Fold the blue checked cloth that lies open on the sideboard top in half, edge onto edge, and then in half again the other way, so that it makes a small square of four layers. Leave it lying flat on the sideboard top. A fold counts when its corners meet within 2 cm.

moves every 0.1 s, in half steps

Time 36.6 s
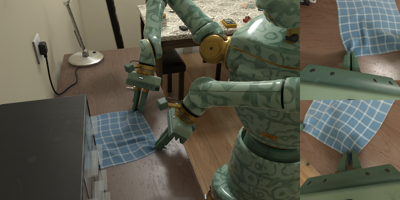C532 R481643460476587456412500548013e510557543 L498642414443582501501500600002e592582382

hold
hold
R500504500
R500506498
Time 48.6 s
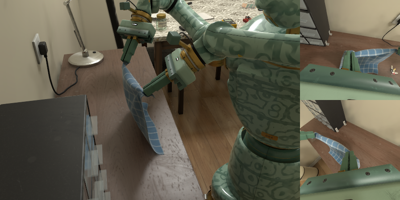C532 R474594459464565433412501548002e516577561 L491594415418558497496500600002e599565384

R447566479 L447566479
R449568481 L451568481
R451568483 L453570481
R451570483e463528480 L451570481498502500500
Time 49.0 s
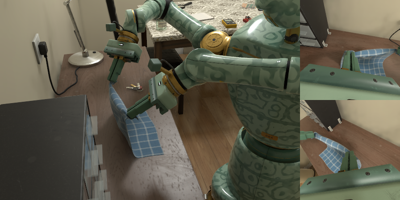C532 R461610454464564433412500548002e508582557 L478610410418557497496499600002e591576386

R451570481e462530478 L451570481
R455564483e466526478 L455564483
R471540490 L473540488
R490512499
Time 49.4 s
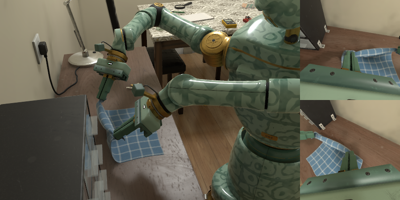C532 R452623450464564433412500548002e501587553 L469623406418558497496500600002e584588391

L502498500
hold
hold
hold
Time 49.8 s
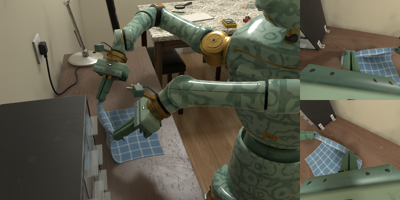C532 R452623450463564433412500548002e501587553 L469623406418558497496500600002e584588391

R502498500
R508498501500502500500 L504498502
R529498508504508498500 L514498503502504496500
R549498513508514495500 L526496504501506492500
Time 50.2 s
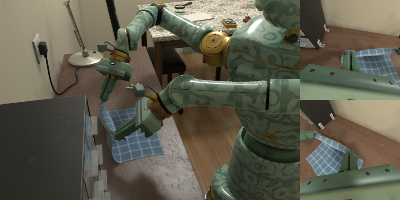C532 R455623451461566435414500552002e502586554 L471623406419559499498499600002e585587390

R559498514510516493500 L533498508501508490500
R559502516511512491500 L537502508499506486500
R559508516517506489500 L543510511501504478500
R559514516523502484500 L549514513500502472500
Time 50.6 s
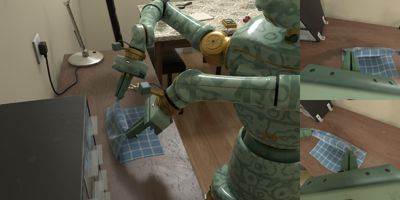C532 R466624454461573444418500558002e506581555 L478624408425567501501500600002e588583386

R559524514525502482500e487490485 L553522515500500470500
R551526513523500482500 L547524513500500472500
R529516508 L526516506499500482500
R510504503506500496500 L508504501499500492500
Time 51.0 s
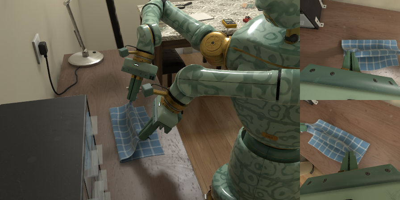C532 R476629457469584456419500558002e504579552 L486628410439579501502500600002e589580387

hold
hold
hold
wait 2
R512518501508498495500 L514518501500500498500
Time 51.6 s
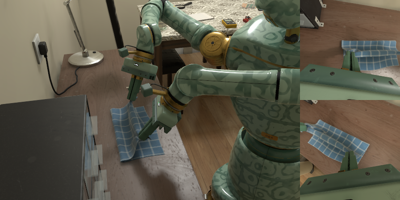C532 R476629457469585457419500558002e503579552 L486628410439580501502499600002e588580387

R522538501515496489500 L524538502500500494500
R524544500515498489500 L524544502500500494500
R520540503512500493500 L520538503
R518536505 L518534505500500498500
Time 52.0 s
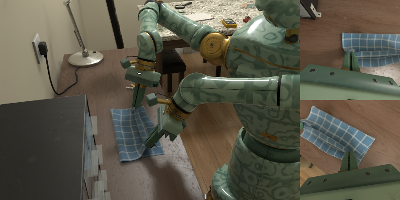C532 R481637457475590465418500557002e498580548 L491637411442581501501500600002e590582384

R514532505 L514530503
R508518503 L508518501
hold
R502500502
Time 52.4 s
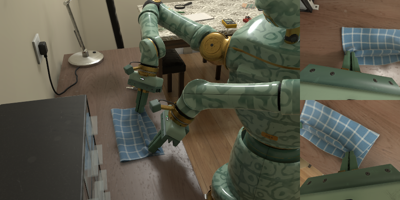C532 R482642457475590465418500557002e498581548 L493641411442582501501500600002e590583383

hold
hold
hold
hold
L502496502
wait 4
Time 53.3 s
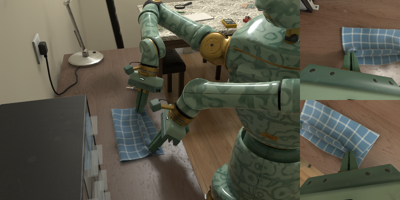C532 R482642457475591465418500557002e498581548 L493641411442582501501500600002e590583383

R488476495e494510498 L490476495
R475454490500498498500e492510495 L477454487498498500500
R467444486496498500500 L469446486498498502500
R463446486492500505500 L465448488499500508500
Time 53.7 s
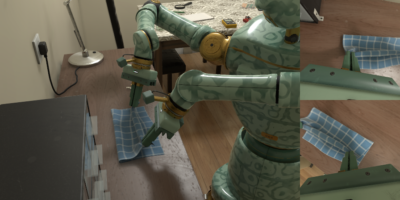C532 R477633455476590464417501556002e497582547 L488632409441581500501500600002e589581386

R455448487487502511500 L461450487499500516500
R451452487481500513500 L457454489500500524500
R445464486477500516500 L453464489500500528500
R443476484477500518500 L451476487500500530500
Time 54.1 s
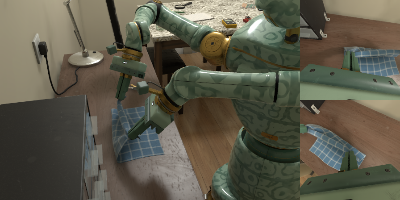C532 R466624452468581452418501557002e498583549 L478623406429570500501500600002e587582388

R443490484477500518500 L451490487500500530500
R447500487477500518500 L455498487500500528500
R468502494485500511500 L474500494499502518500
R490500499
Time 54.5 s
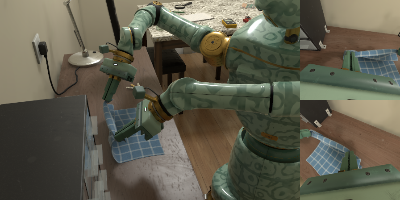C532 R457624450461571442417500556002e499585551 L470623404419558501501501600002e586588388

L500498500500500502500
hold
hold
hold
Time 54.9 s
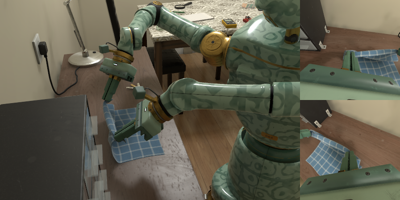C532 R457624450461571442417500556002e499585551 L470623404418558501501500600002e586588388

hold
hold
hold
hold
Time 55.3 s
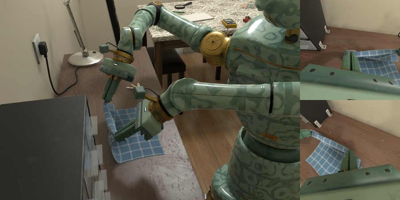C532 R457624450461571442417500556002e499585551 L470623404418558501501500600002e586588388

hold
hold
R486496495498502500500
R471494488
R463494486500502500500
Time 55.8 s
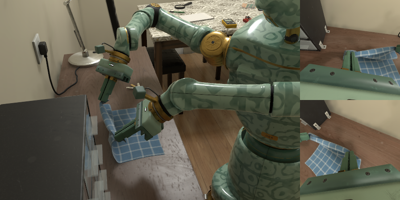C532 R453623448460571442418501557002e497586549 L470623404418558500501500600002e586588388

R465494488500502502500
R480496493 L502498502
hold
hold
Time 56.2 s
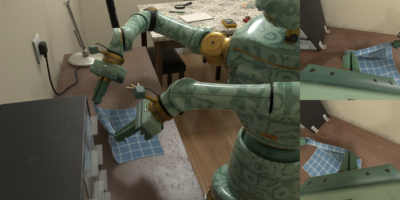C532 R449623447459571442418500557002e494589547 L470623404418558501501500600002e586588388

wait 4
R502496502
hold
hold
hold
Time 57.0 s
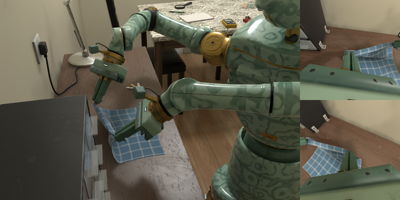C532 R449622447459571442418500557002e495589547 L470623404418558501501500600002e586588388

R506518502 L504500500
R514536503502500498500 L506502502500500498500
R533530510508500493500e504498504 L514504505501500490500
R549512519515500489500 L520508507501500482500
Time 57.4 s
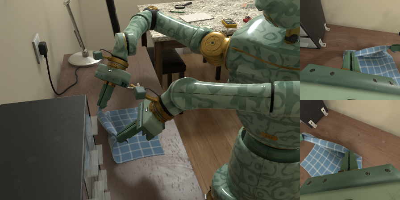C532 R454628448462574445418500557002e495589548 L472624405421562501501500600002e586587388

R558502522521500487500 L528512506500500476500
R562504522523500484500 L533516508500500474500
R561510520525500482500 L537522510500500472500
R559514518523500482500 L541524511498500472500
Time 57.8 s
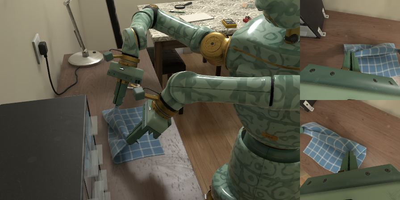C532 R466630452470586458418500558002e495587547 L479628406434575501501500600002e586585389

R555522516519500487500 L541526511498500476500
R549526515513500491500 L539526509499500484500
R529516508508500495500 L524516504499500492500
hold
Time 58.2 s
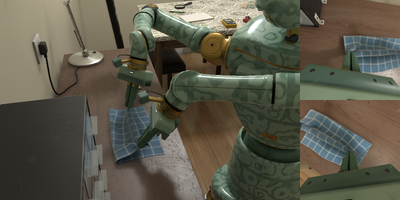C532 R474634454475590465418500558002e494586546 L485633408442582501501500600002e587583389

hold
hold
hold
R514510505500498500500 L514510505
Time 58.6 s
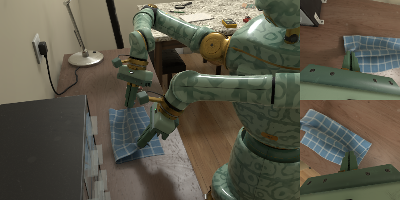C532 R474634454475591465418500558002e494586545 L486633408442582501501500600002e587583389

R526522506e507498508 L527522510
R531524508e507498508 L531524508
R529524508 L527524508502500500500
R527522508 L520524507
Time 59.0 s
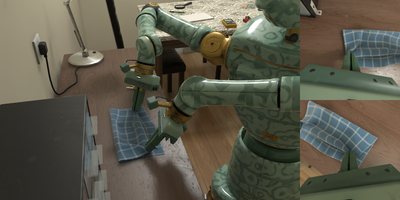C532 R481640456476590465418500557002e496585547 L491639410442582501501500600002e590582384

R522518507 L516520505
R514510505 L510510503
L504502502
hold
R500500500
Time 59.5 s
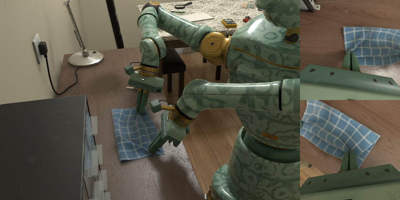C532 R483642457476590465418500557002e497584548 L493641410442582501501500600002e590583383

hold
R500504500 L500504500
R500506500500500498500 L500508500498500498500
L502508500
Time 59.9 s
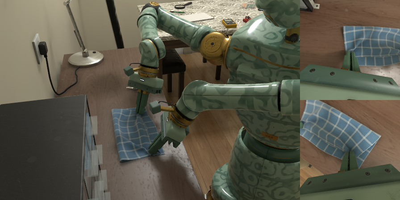C532 R483642456476591465418500557002e496584547 L493642410443582501501500600002e590583383

R500500502500500500510 L502504498500500500510
R496500504500500500507 L502502496500500500506
R492500505500500500510 L502502494500500500507
R492498505 L499502492
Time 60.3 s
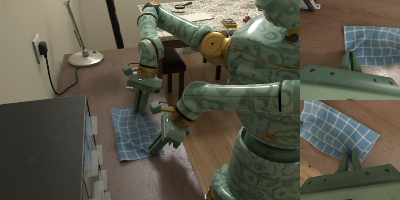C532 R482642457477591465418501557017e497584548 L493642409442582500501500600014e590583383

R492498507500500500513 L501502490500500500513
R492498507 L501502492
R492498507500500500509 L502500494500500498507
R492500507 L501500492
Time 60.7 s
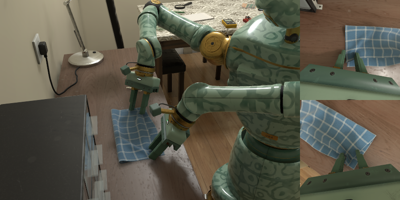C532 R480642458477591465418501557035e498583549 L493642408443582501501500600028e591584382

R492502507 L501502492
hold
hold
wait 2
R500472500500502502500 L506472498
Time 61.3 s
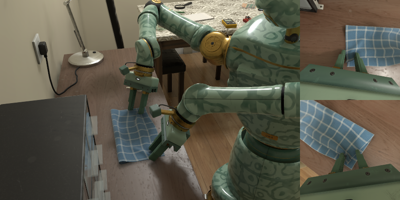C532 R479643459477591465418501557035e499582549 L493642407443582501501500600028e591584382

R498450500500508502503 L514446497500498500500
R496456500500520502500 L536440498500496500500
R494478498498532504500 L558452496500494500500
R492490497498536504500 L566462492500492500500
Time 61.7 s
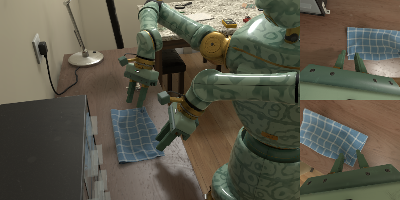C532 R478635459470590468427500568038e499580548 L500631406443582499499500600028e597575378

R492494499498536504503e483500479 L568466492500492500500
R492496499496538504500e482500477 L568466494500492500500
R494496498496538506500e482494473 L570466493500494500500
R494494498498538506500 L570466493500494498500
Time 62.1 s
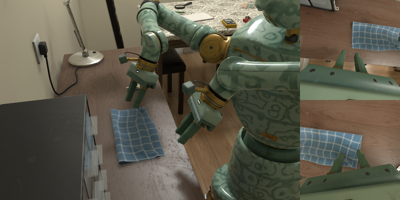C532 R476634458460588476448499585041e495579543 L514624404442582496493500600028e609567373

R494494498498538504503 L570464493502492498503
R492494499498536504500 L568466494502492500500
R492496499496534504500 L564468494500494500500
R496496498498522502500 L540480497
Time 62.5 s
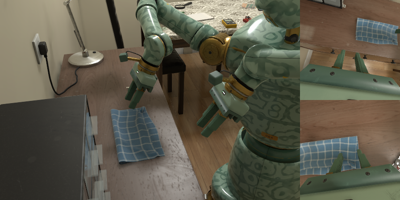C532 R474633458452587487473499596044e494570535 L529617403442581493488500599031e621560369

L514492501500498498500
L502500500
hold
hold
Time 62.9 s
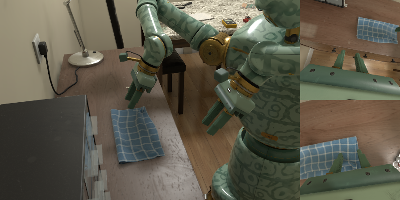C532 R474633458452587489476499597044e494568534 L530616402443582492487500599031e622559369

hold
hold
hold
R502504498
R501526490498500502500
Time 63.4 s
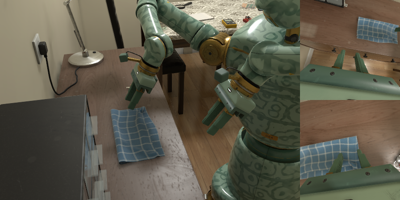C532 R474634457451587489476499597044e494568533 L530616402443582492487500599031e622559369

R501548484
R501546488498500500500
R502532496
R502522500
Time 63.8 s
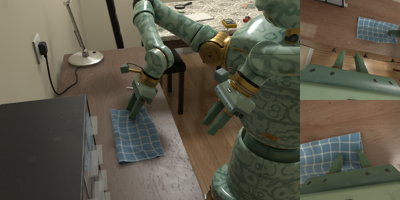C532 R474643455451586488476500597044e490570529 L530616402443582492487500599031e622559369

R502518502
R502516502
R502514500500500498491
R502510498 L498500500
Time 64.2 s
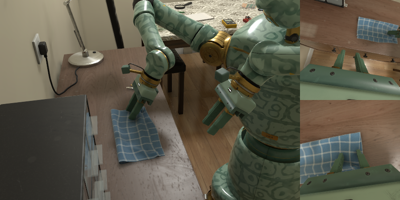C532 R474643455450585487476500597036e490570528 L531616402443582492487500599031e622559369

R502510496500500496490
R502508494
R502508494500500496490
R503506492
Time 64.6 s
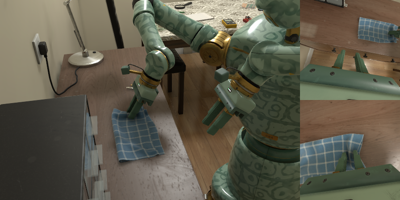C532 R475643454451586488476500597021e490569527 L531616402443582492487500599031e622560369

R503506492500500498493
R503506492
R501506492500500498494
R501506492
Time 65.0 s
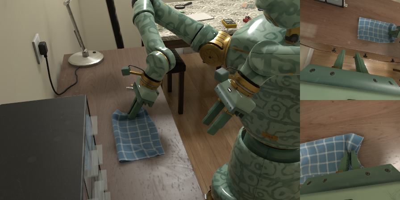C532 R475643452451586488476500597009e489568524 L530616402443582492487500599031e622559369

R501506492500500498495
R504506494500500498495
R504506494
hold
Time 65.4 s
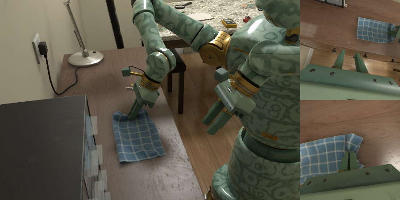C532 R476643450451586488476500597004e489566522 L530616402443582492487500599031e622559369

hold
R500508500498500498490
hold
hold
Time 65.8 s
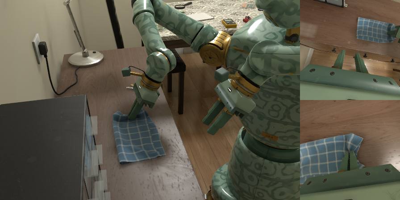C532 R476643450451586487476500597003e489567522 L531616402443582492487500599031e622559369

R501462492
R503416486
R505388490e541450515
R502384502e542460523
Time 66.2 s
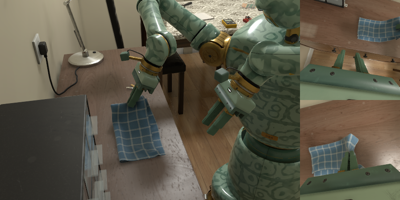C532 R476625448451586487476501597003e495559524 L530616402443582492487500599031e622559369

R495390516502500500500e540472533
R492392529e539482542
R491394541e539488546
R489396547e539490542
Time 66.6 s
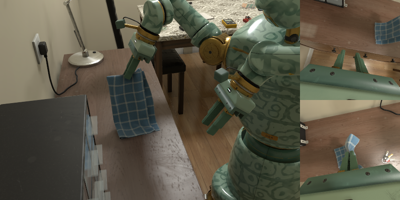C532 R474603455452587487476501597003e503555533 L530616402443582492487500599031e622559369

R489398547502502500500e538488534
R489406543e536486524
R492440529
R497478512
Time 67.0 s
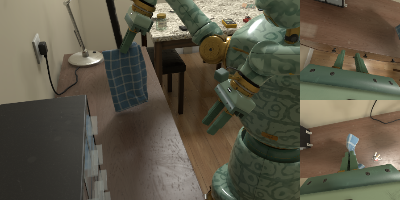C532 R473587462452587488476500597003e510553539 L530616402443582492487500599031e622559369

hold
hold
R502498502
hold
